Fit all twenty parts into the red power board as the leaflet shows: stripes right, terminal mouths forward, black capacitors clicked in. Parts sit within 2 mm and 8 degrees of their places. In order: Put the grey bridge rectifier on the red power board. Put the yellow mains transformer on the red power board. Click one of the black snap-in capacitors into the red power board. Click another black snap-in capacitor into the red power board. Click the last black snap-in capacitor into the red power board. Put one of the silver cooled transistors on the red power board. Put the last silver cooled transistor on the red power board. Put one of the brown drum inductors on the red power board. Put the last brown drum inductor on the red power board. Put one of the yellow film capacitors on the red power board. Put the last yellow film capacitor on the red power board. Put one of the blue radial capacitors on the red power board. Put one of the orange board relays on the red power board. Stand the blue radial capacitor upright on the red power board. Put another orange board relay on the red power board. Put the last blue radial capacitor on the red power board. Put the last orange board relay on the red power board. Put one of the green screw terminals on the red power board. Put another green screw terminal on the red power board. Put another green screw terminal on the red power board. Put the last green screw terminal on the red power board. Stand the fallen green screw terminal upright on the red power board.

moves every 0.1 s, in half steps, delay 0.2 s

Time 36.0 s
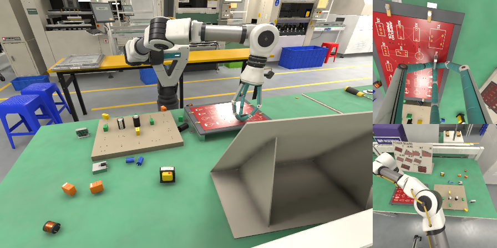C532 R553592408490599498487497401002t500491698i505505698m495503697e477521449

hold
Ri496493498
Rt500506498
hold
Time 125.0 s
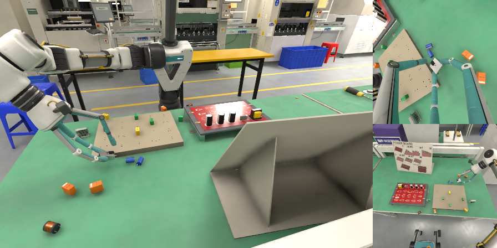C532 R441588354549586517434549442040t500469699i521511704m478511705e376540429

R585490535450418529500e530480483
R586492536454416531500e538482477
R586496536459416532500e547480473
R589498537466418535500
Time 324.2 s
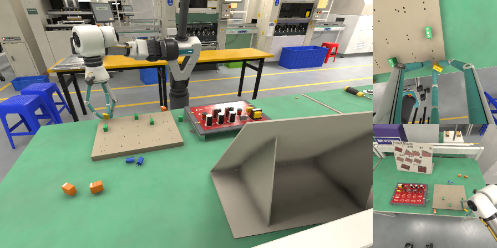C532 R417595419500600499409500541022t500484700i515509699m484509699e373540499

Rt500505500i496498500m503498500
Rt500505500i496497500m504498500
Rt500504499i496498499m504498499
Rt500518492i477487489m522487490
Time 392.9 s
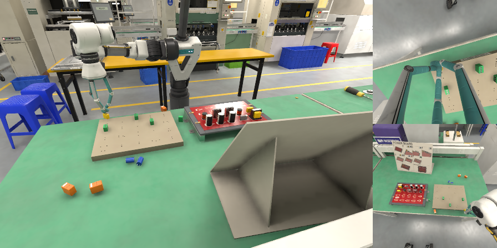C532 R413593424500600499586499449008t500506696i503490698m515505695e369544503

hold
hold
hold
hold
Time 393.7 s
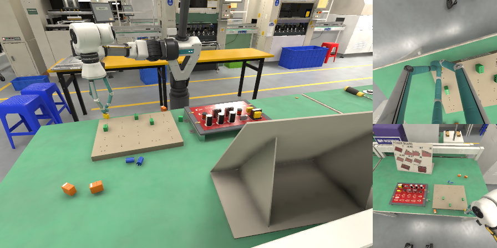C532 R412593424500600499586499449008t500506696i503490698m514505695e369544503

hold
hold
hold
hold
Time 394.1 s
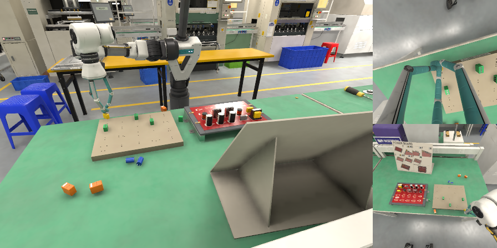C532 R413593424500600499586499449008t500506696i503490698m514505695e369544503

hold
hold
hold
hold
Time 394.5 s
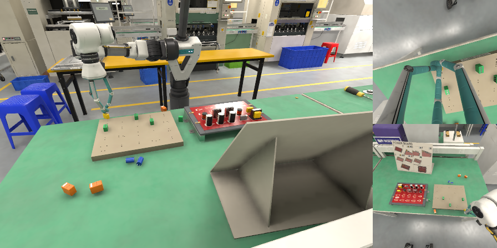C532 R413593424500600499586499449008t500506696i504490698m514505695e369544503

hold
hold
hold
hold
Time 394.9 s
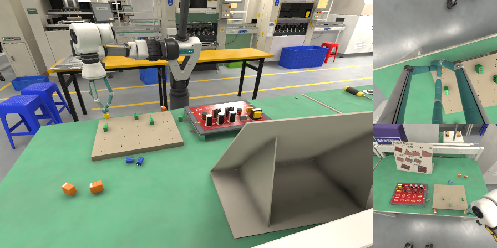C532 R413593424500600499586499449008t500506696i504490698m514505695e369544503

hold
hold
hold
hold
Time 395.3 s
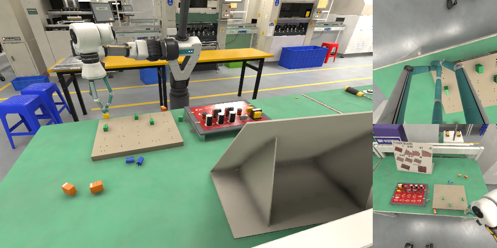C532 R413593424500600499586499449008t500506696i504490698m514505695e369544503

hold
hold
hold
Rt500493503i497510501m485495504
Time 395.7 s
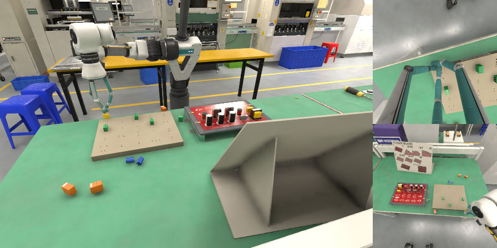C532 R413593424500600499586499449008t500506696i504491698m514505695e369544503

hold
Rt500495503i494508500m488494503
R498516501t500505498i482501493m500486497
R497516500t500506498i480500492m501486496
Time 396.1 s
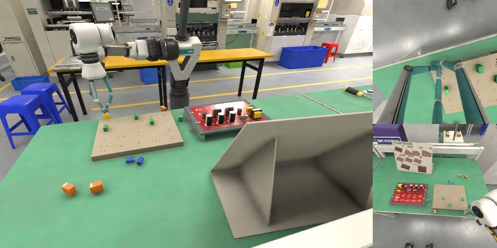C532 R413593424500600499586499449008t500505696i504491698m514505695e369544503

R497518500t500504499i483502494m499487498
R497518500t500514494i472495487m511480490
Ri472495486
R497520500t500510496i477498490m506483493
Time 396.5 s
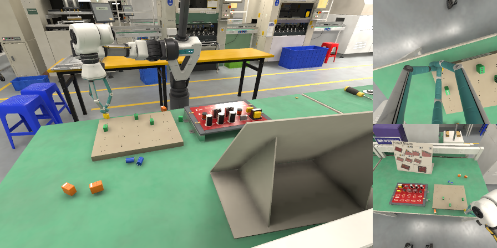C532 R412593424500600499586499449010t500507694i500489696m516504693e369544503

R497518500t500486508i509516507m475500510
hold
hold
Rt500486507
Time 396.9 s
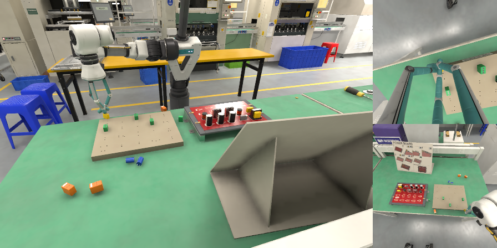C532 R412594424501600499586499449022t500513691i493486693m523502689e369545503

R496522501
hold
hold
Ri503511503
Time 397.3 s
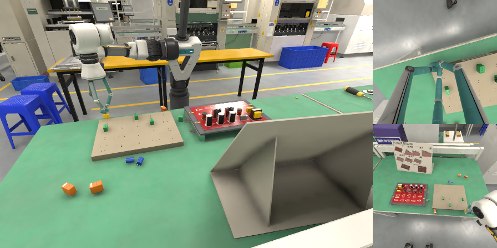C532 R412593424501600498586498449014t500511693i499490697m519505692e369545503

hold
hold
hold
hold
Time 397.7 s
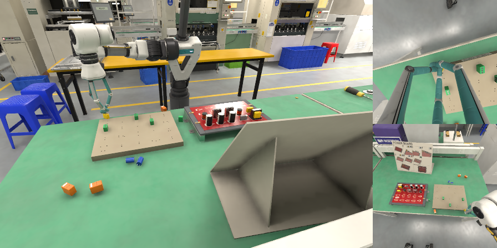C532 R412593424501600498586498449013t500510693i499490697m518505693e369545503

hold
hold
hold
hold
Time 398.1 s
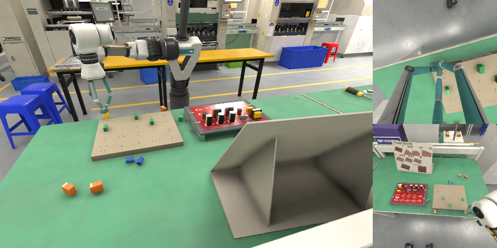C532 R412593424501600498586498449013t500510694i499490697m518505693e369545503

hold
hold
hold
hold
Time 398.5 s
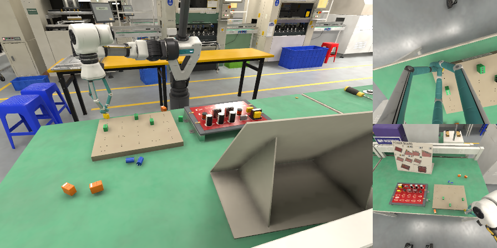C532 R412593424501600498586498449013t500510694i500490697m518505693e369545503

hold
hold
hold
hold
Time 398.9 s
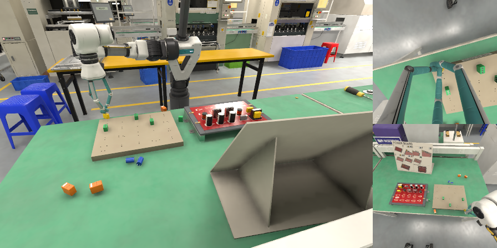C532 R412593424501600498586498449012t500509694i500490697m517505693e369545503

hold
hold
Rt500489505i501510502m482495506
hold
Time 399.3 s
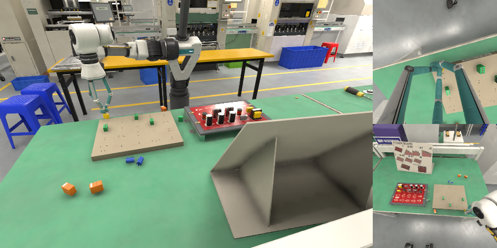C532 R412593424501600498586499449011t500509694i500490697m517505693e369545503

Rt500491504i499509501m484494505
Rt500500501i488503496m495488500
Rt500504499i482500493m500485497
Rt500509497i476496489m506481493
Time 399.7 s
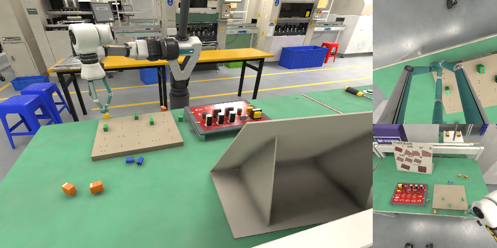C532 R412594424501600499586499449011t500509694i500490697m517505693e369545503

Rt500505499i482499492m501484496
Rt500502501i486502495m497487499
Rt500499502i490504497m493489501
Rt500500501i489503496m495488500
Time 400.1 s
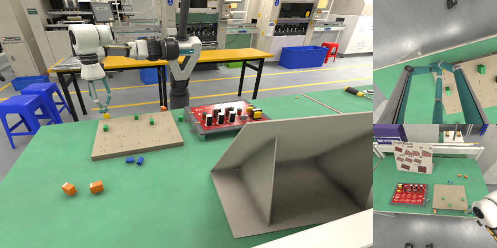C532 R411594424501600499586499449016t500511692i496488695m520504691e369545503

Rt500500502i489503497m494488501
Rt500502501i486502495m497487499
R500512497i487502495m496487499
R502504496t500494504i496507500m487492504
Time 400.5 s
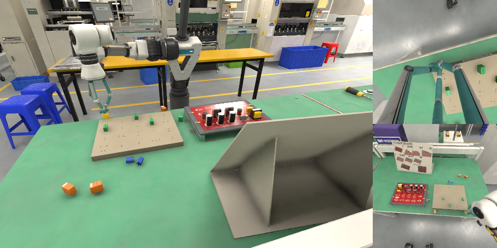C532 R412594424501600499586499449016t500510692i497488695m520504692e369545503

R504496495t500493505i498509502m485493505
R505486496t500491505i500510502m483495506
R504478499t500488506i504513504m480497507
R506472501t500489505
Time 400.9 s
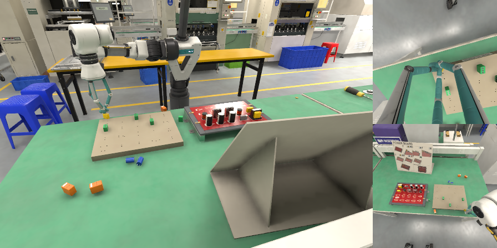C532 R412593423501600499586499449014t500509694i498489696m518504692e369545503

R507470502
R506476501
R506484501
hold
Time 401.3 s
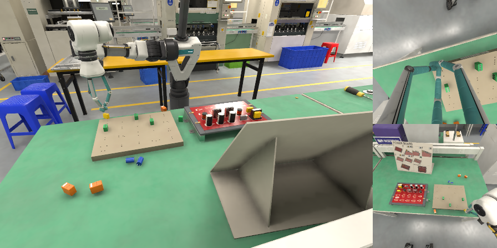C532 R412590423500600500586499449010t500507696i501489697m516504694e370543502

hold
hold
hold
hold
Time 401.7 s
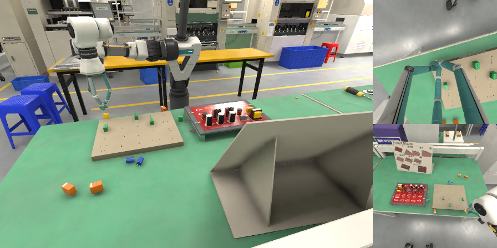C532 R413588423500600500586500448010t500506696i501489697m516504694e371543501

hold
R501500502
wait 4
Rt500490503i505509502m484504505
Rt500481504i513513503m477508506
R502498503t500470504i522519503m467514506
Rt500470502i523522502m466514504
Rt500481500i513516500m478504501
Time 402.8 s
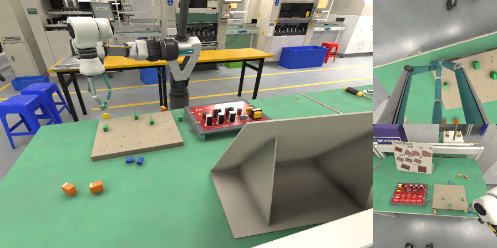C532 R413589423500600500586500448006t500502697i506489697m511506695e371543501

hold
hold
Ri500501500
hold
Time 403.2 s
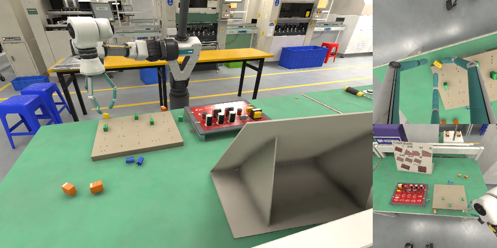C532 R413589423500600500586500448046t500471700i526514700m475515700e371543501

hold
R502498503499488498500t500505500i495498500m505497500
R504500502497476500500e497496502
R505500504494456499500t500505500i496498500m505497500
R507502502490442500500t500501500
R508502504487426499500t500510497i488493496m512493496
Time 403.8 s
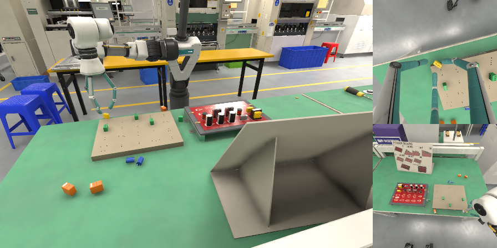C532 R413589423501600499588499453039t500474700i523513699m478512700e370543502

R510504503484416502500t500502500i498499500m501500500
R510502503485414503500t500506499i493496499m507496498
R510502503486418505500t500497502i504502502m495503502
R508502501486428505500i503501501
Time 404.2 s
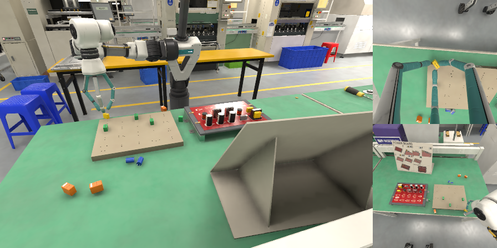C532 R414590422502600494599497488021t500481698i515509697m486508698e368544504

R507502502488440504500t500497501i504502501m495503501
R505502504491452504500
R504500502492464503500
R504502502
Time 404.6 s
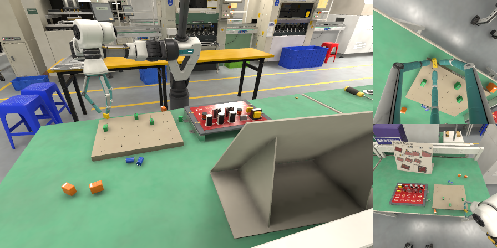C532 R415591422504599487595500530029t500479700i518510699m482510700e366546507

R503504500
hold
R501502502
hold
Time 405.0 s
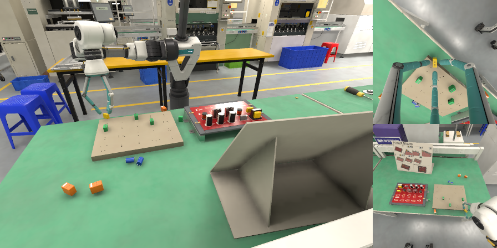C532 R416591422505599485590503544031t500478700i519511699m481511699e366547508

hold
hold
R501502502
R500506500
R500510500
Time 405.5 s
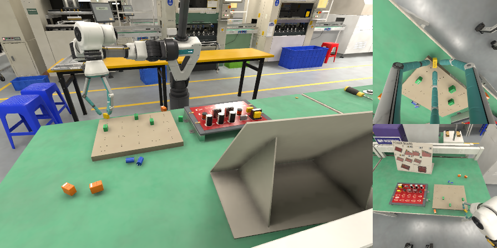C532 R416592422505599485590503544031t500478700i519511699m481511699e365548508

R500510500
R501508502
R503504500
hold
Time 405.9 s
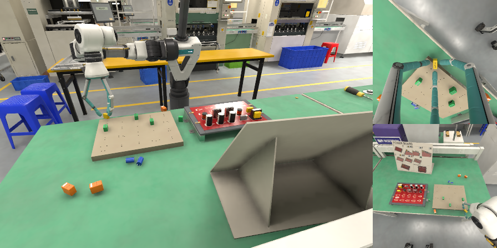C532 R415594421505599485590503544031t500478700i519511699m481511699e365548508

hold
R502498503
hold
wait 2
Rt500517498i482490496m518489496
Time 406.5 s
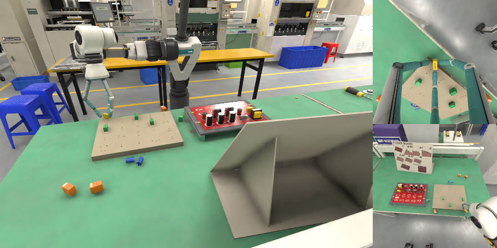C532 R416595421505599485590503544031t500478700i519511699m481511699e365548508

hold
Rt500517497i482490495m518490495
Rt500518496i481488493m520489493
R500498503t500519495i483486492m520489492
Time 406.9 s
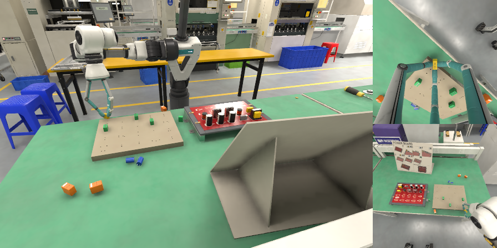C532 R416595421505599485590503544012t500488700i509507698m488506699e365548508

Ri485484493
Ri487483493
hold
R499498506500500500500m517489492
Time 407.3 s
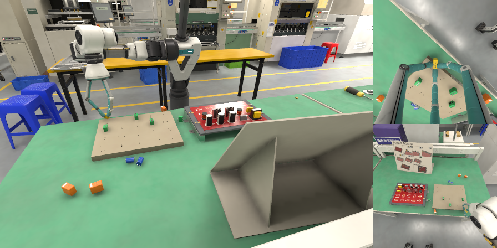C532 R416594421505599485590503545009t500490701i507509699m491506699e365548508

hold
hold
R496500508497500500500
R495500511494500499500
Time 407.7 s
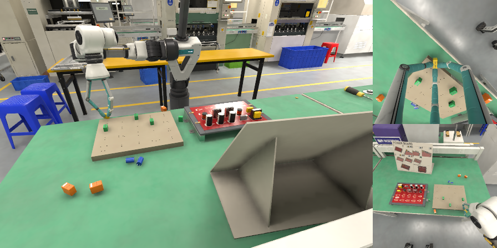C532 R416594421505599484589503545008t500490701i507509699m491505699e365548508

R495500514492500499500
R495502516492500499500
R495504516492500499500
R494504519493500498500
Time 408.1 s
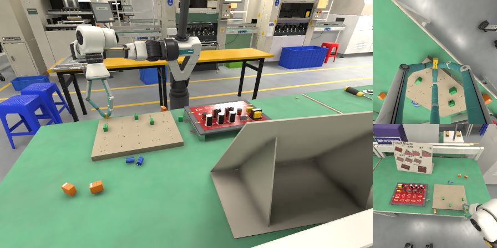C532 R416594421506598481589504545008t500490701i507509699m491505698e364549510

R494506519493500498500
R493506520493500498500i488484493
R493508520493502498500i488484493
R493508520493502498500
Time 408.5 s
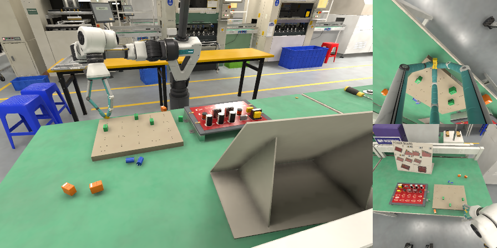C532 R416595421507597475589505545009t500489701i506508699m490505699e362551514

hold
hold
R495506516
hold
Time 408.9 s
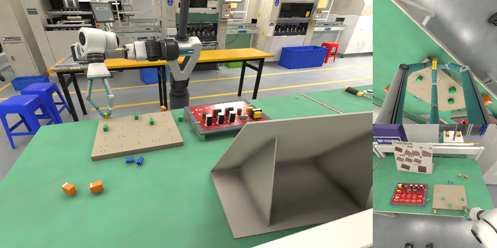C532 R416595422509595470589506544010t500488701i504508698m488505699e360553518

hold
hold
hold
hold
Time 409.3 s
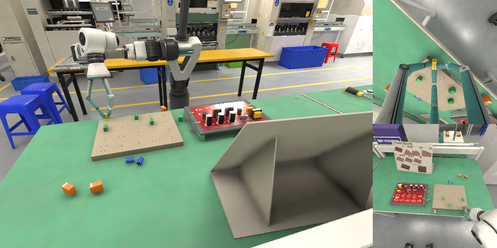C532 R416595422509595470589506544010t500488702i504508698m487505699e360553518

hold
hold
hold
hold
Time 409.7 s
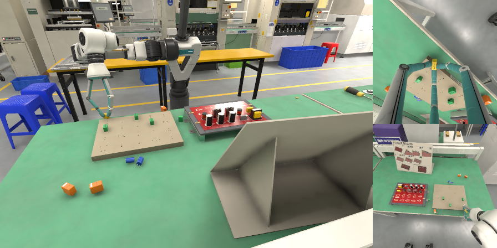C532 R416595422509595470589506544011t500487702i504507698m487505699e360553518

hold
hold
hold
hold
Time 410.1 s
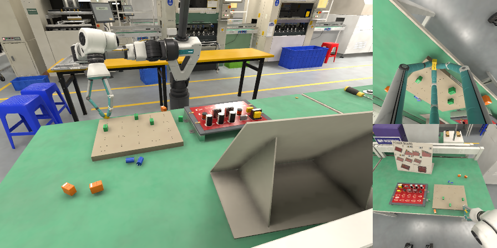C532 R416595422509595470589506544011t500487702i504507698m487505699e360553518

hold
R495506514500500500500
R496506515496500498500
R496506515493500498500
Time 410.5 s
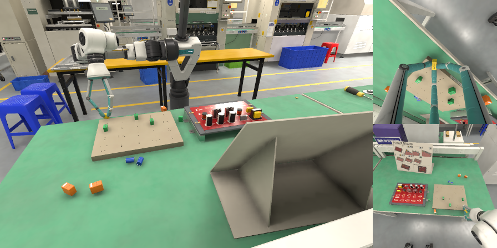C532 R416595422509595470589506544011t500487702i504507698m487505699e360553518

R496506515493502498500
R496508515492502499500
R495508516492502499500
R495508516492500499500
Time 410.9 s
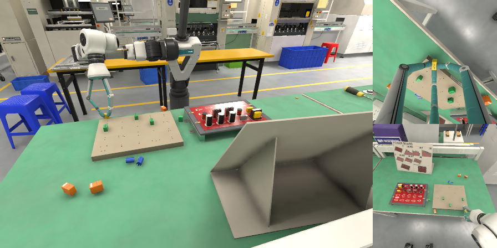C532 R416595423510593466589506544011t500487702i504507698m486505699e359554521

R495506516493500498500
R496508515493500498500
R495508516492502496500
R497508517492502496500
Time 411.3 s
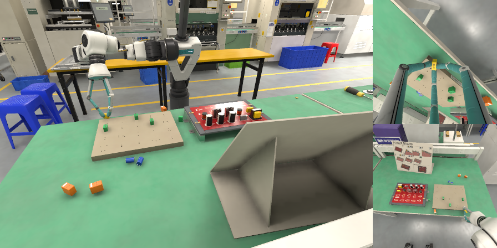C532 R415595423511591460589508544011t500487702i504507698m486505700e357556525

R497508517492502496500
R496508515493500498500e493518528
R496508515493500498500
R495508516492500499500
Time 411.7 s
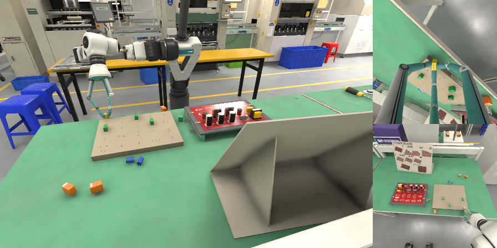C532 R415596423513588454590509543011t500487702i503507698m486505700e356558529

R495506516492502499500
R496506515
R496506515499502498500
hold
